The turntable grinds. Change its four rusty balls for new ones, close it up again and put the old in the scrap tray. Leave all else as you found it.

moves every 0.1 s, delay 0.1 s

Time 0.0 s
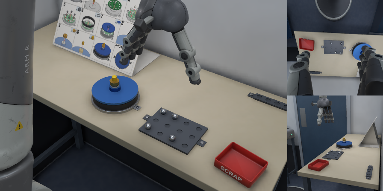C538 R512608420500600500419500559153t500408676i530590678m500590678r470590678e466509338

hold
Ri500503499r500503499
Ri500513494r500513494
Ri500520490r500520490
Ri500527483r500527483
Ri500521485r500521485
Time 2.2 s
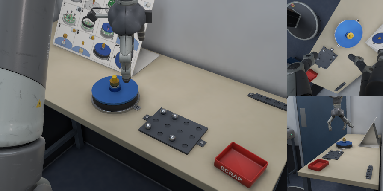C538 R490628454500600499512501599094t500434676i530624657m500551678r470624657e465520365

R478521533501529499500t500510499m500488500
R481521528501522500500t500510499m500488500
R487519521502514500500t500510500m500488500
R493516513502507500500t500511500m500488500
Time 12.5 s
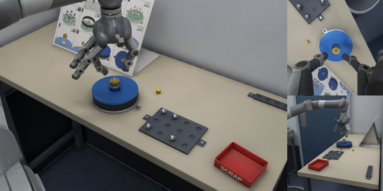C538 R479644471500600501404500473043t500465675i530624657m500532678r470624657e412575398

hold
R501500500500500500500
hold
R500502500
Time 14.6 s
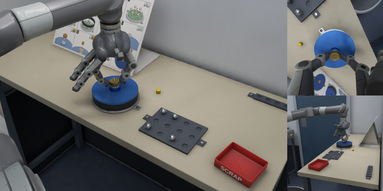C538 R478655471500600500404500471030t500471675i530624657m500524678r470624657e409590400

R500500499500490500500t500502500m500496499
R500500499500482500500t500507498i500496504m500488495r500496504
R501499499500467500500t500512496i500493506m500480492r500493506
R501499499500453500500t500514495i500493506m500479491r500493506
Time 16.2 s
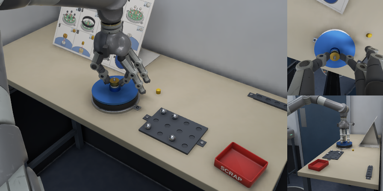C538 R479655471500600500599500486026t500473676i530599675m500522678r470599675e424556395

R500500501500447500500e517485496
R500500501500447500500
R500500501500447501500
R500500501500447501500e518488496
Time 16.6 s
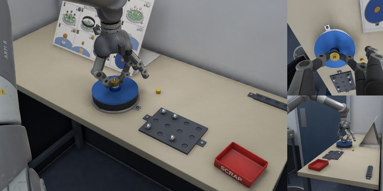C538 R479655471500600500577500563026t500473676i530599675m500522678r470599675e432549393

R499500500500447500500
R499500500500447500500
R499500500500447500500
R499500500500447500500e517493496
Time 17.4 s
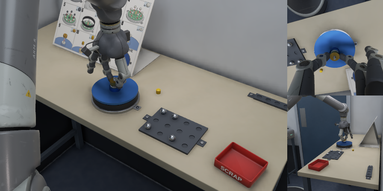C538 R478655471500600501430500572026t500473676i530599675m500522678r470599675e448540388

R500500499499447500500
R500500499500447500500
R500500499500447500500e515497497
R500500499500447500500
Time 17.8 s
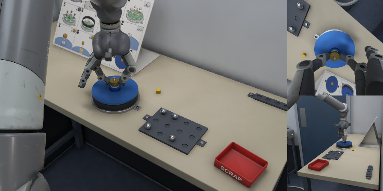C538 R478655471500600500400500497026t500473676i530599675m500522678r470599675e456538387

R500501499500447500500
R501500499500449500500
R501500499500462500500
R501500500500477500500e513500498
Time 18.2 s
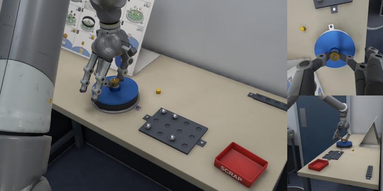C538 R478655471500600500432500427026t500473676i530599675m500522678r470599675e463537386

R500500500500489500500
hold
hold
Rt500510496m500484494
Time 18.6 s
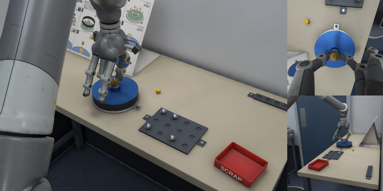C538 R478655471501600500443500418026t500473676i530599675m500522678r470599675e467537385

R501500500500501501500t500504499m500494498e506501499
R501500500500502500500t500499500m500501500e508501499
R501500500500504500500t500498500m500502500e505500499
R500500500500510500500t500496500m500502500e501500500
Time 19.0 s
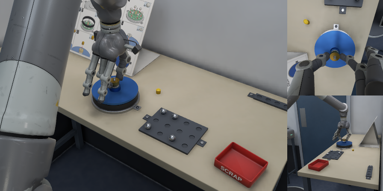C538 R478655471500600500441500419029t500472676i530599675m500524678r470599675e469538385

R499500500500518500500t500496500m500503500
R499500500500532500500i500512492m500506500r500513492
R500500500500544500500t500499500i500519488m500504500r500519488
R500500500500549500500i500519487r500518487
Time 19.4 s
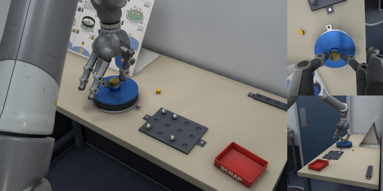C538 R478655471500600500415500447037t500468676i530605672m500528678r470605672e467538385

R500500501500550500500i500514490r500511491
R500499501500550500500r500505496e482501503
R500500500500550500500
R500500500500550500500i500505496r500504497
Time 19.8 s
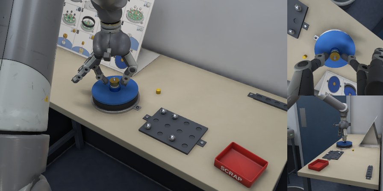C538 R478655471500600500402500522038t500468676i530620661m500529678r470617663e461538386

R501500500500550500500i500505496r500505496
R501499500500550500500r500504496
R500499500500550500500e481504504
R500500500500550500500r500504496
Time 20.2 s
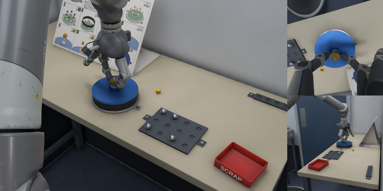C538 R478655471500600500447500585038t500468676i530623658m500529678r470621660e454539388

R500500500500550500500i500502498r500503497
R501500500499550500500
R501500500500550500500
R500500500500550500500r500503497
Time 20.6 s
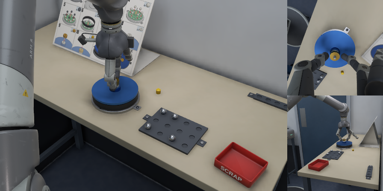C538 R478655471500600500522500598038t500468676i530623659m500529678r470620661e446541389

R500500499500550500500e481508504
R500500500500550500500i500503497r500503497
R500500500500550500500r500503497
R501500500500550500500r500506494
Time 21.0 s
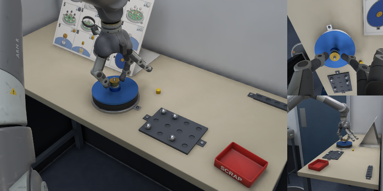C538 R478655471500600500585500553038t500468676i530623659m500529678r470618663e439544391

R500500499500549500500
R500500499500549500500e479514504
R500500499500550500500
R499501500500550500500
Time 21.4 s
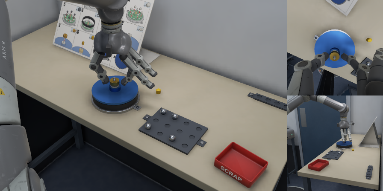C538 R479655471500600500598500479038t500468676i530622659m500529678r470619662e431549393

R500500499500550500500
R500500499500550500500
R500501500499550500500e483522506
R500501500499550500500e480527506
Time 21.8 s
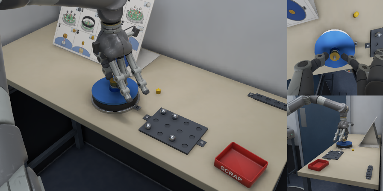C538 R478655471500600500554500416038t500468676i530622659m500529678r470619662e423556394

R499500500500549500500
R499500500500550500500
R500500500500550500500
R500501500500549500500e488525504
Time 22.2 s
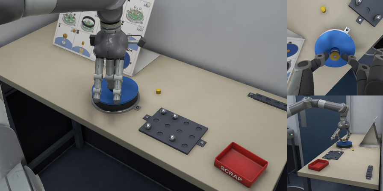C538 R478655471500600500479500402038t500468676i530622659m500529678r470619662e416567397

R500500500500550500500
R500500500500550500500
R500500500500547500500
R500501500499536500500
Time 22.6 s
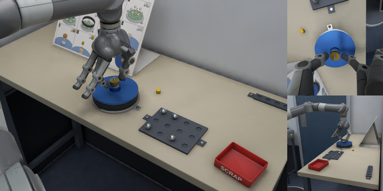C538 R478655471500600500416500445038t500468676i530622659m500529678r470619662e411577398

R500501500499522500500e498520504
R501500500500510500500
R500500500
hold
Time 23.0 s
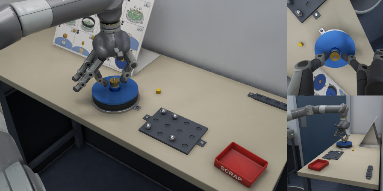C538 R478655471501600500404500472038t500468676i530622659m500529678r470619662e409585400

R500500500500500501500
R500500500
R500500500500500500500t500504500i500502498m500495500
Rt500505500e499503500
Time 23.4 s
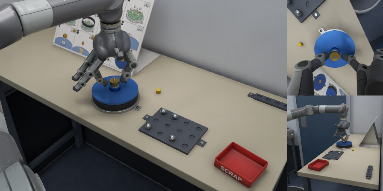C538 R478655471500600500404500472038t500468676i530622659m500529678r470619662e410585400

Rt500505500m500494500e499507501
R500500499500499500500t500505500m500494500e498510501
R500500499500498500500t500499500m500494500e498507500
R500500500500498500500t500503499m500495498e500502500
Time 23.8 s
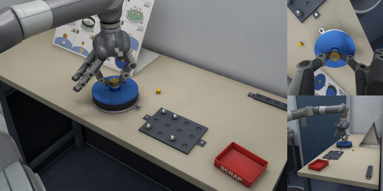C538 R478655471500600500404500471028t500472676i530621660m500523679r470619662e409588400

R501500500500496500500t500509497i500500499m500488495r500503498
R501500500500490500500t500515495i500496503m500481492r500499501
R501499499500482500500t500515495i500493505m500479492r500494504
R501499499500467500500t500515495i500494504m500478491r500491507e503478497
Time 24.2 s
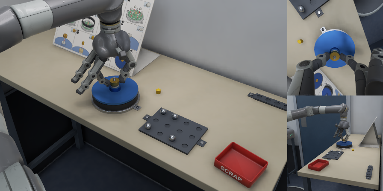C538 R478655471500600500408500460026t500473676i530615665m500522678r470619662e409587400

R501499499500453500500i500497502r500492506
R501499499500448500500i500499500r500492505
R501499499500447500500r500496503
R501499499501447500500r500496502
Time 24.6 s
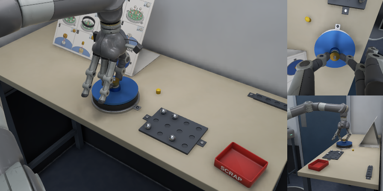C538 R478655471500600500457500410025t500474675i530605672m500522678r470608670e412576398

R501499499501447500500i500504497r500496502e508478495
R501499500500447499500r500498501
R501499500500447499500m500479492r500496502
R501499500500447500500r500495503
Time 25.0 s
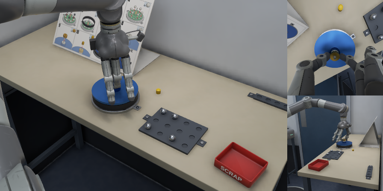C538 R478655471500600500538500407025t500474675i530602674m500522678r470605672e416566396

R501499500500447501500
R501499500500447500500e516481496
R501499501500446500500
R501499501500447500500
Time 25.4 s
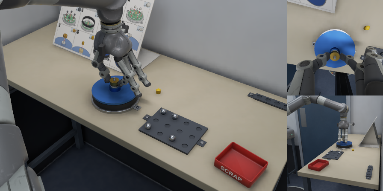C538 R478655471500600500594499465025t500474675i530602674m500522678r470600675e423556394

R501500501500447501500
R500499501500447501500e517486496
R500499501501447500500
R500500501501447500500
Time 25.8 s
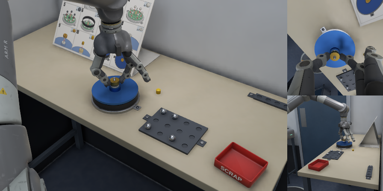C538 R479655471500600500589500546025t500474675i530602674m500522678r470600675e432549393

R500500501500447500500
R500500501499447500500
R499500500500447500500e517493497
R499500500500447501500
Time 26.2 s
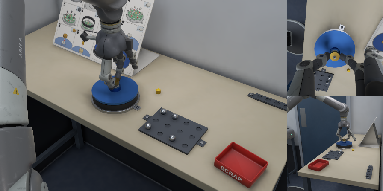C538 R478655471501600500526500597025t500474675i530602674m500522678r470600675e440543390

R499500500500447501500
R499500500500447500500
R499500500500446500500e515495497
R499500499500447500500
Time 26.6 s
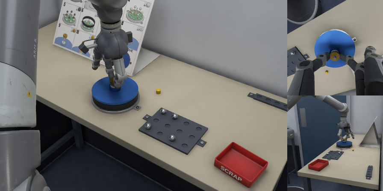C538 R478655471500600501446500584025t500474675i530602674m500522678r470600675e449540388

R499500499500447500500
R499500499499447500500
R500500499499447500500
R500500499500447500500e514498497
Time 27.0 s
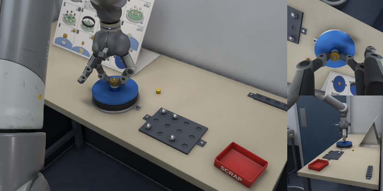C538 R478655471500600500402500517025t500474675i530602674m500522678r470600675e456538387

R500500499500447500500
R500500499500447500500
R500500499500449500500
R500500499500462500500
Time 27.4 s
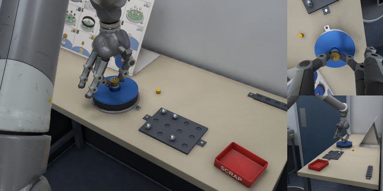C538 R478655471500600500420500439025t500474675i530602674m500522678r470600675e463537386

R500500499500477500500
R500500499500489501500
hold
hold
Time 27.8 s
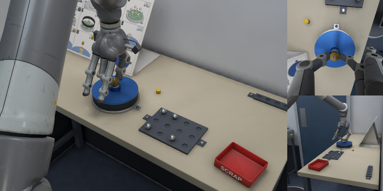C538 R478655471500600500443500418025t500474675i530602674m500522678r470600675e467537385

Rt500511496i500505497m500484494e503500499
R500500499500501500500t500504499i500502499m500494498
R500500499500502500500t500499500i500501500m500501500e505500499
R500500500500504499500t500498500m500502500e506500499
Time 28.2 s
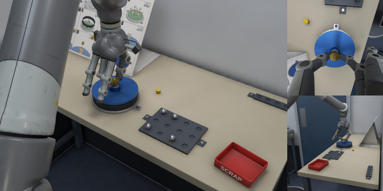C538 R478655471500600500442500418027t500473676i530603673m500522678r470600675e468537385

R501500500500510500500t500497500i500499500m500503500e501500500
R500500500500518500500t500496500i500498501m500504500
R499499500500532500500i500502499m500505500r500505497
R500499500500544500500t500499500i500508495r500510494
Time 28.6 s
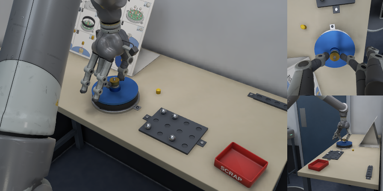C538 R478655471500600500426500433034t500469676i530601674m500526678r470600675e469537385

R500500501500549500500i500514490r500514491
R500500501500550500500i500512492r500514490
R500500500500550500500i500513490r500513491
R501500500500550500500i500510492r500510492
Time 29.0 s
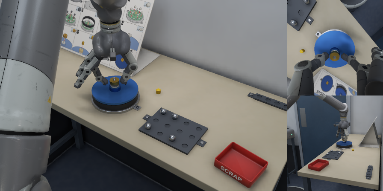C538 R478655471500600500400500503038t500468676i530615665m500529678r470615665e463537386

R501500500500550500500i500508493r500507494e482502504
R500500501500550500500r500504496
R499499501500550500500
R501499500500550500500r500502499
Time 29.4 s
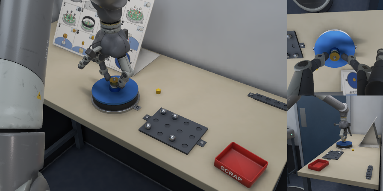C538 R478655471500600500431500572038t500468676i530624657m500529678r470623658e456538387

R501500500500550500500
R500500500500550500500
R500500500499550500500e481507504
R501500499500550500500
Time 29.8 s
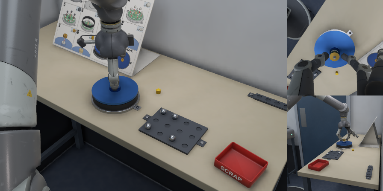C538 R478654471500600500502500600038t500468676i530625657m500529678r470625657e449540388

R500500500500550500500
R500500499500550500500
R501500499500550500500
R501500499500550500500e480510504
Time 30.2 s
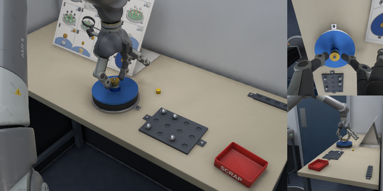C538 R478655471500600500572500569038t500468676i530625657m500529678r470625657e442543390

R500500499500550500500
R499500500500550500500
R500500500500550500500
R501500499500549500500
